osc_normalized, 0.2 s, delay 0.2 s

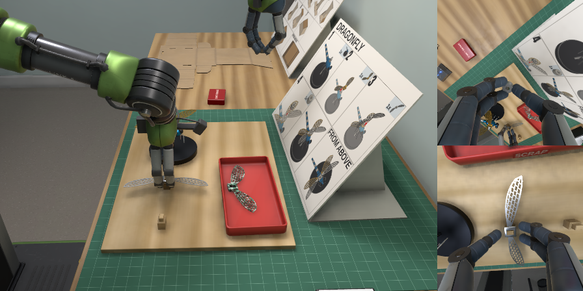R 488 -166 43, 0 -1 -100, 0 -100 1, 28, tips 0 -23 145, 12 22 147, -12 22 147. L 714 103 211, 0 0 -100, 73 -69 0, 5, tips 0 11 144, 12 -13 145, -12 -9 145. Base. Camera 569 -835 544, 3 84 -54, 100 -4 0

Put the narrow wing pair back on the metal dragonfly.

[0.002, 0.002, -0.006, 0.000, 0.002, -0.007, 0.56, 0.000, 0.000, 0.000, 0.000, 0.000, 0.000, 0.000, 0.000, 0.000, 0.000, 0.000, 0.000, 0.000, 0.000, 0.000, 0.99, 0.000, 0.000, 0.000, 0.000, 0.000, 0.000, 0.000, 0.000, 0.000, 0.000, 0.000, 0.000]
